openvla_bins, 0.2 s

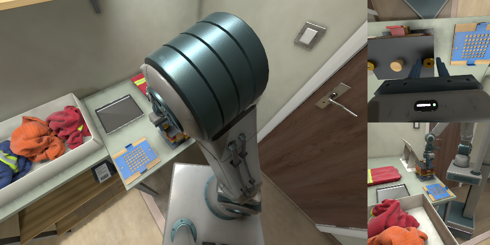R -88 17 662, 0 54 84, -77 54 -34, 38. Base. Head 6 57. Camera 703, 0 -54 -84

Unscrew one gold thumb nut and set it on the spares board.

128 128 128 128 128 128 0 128 128 128 128 128
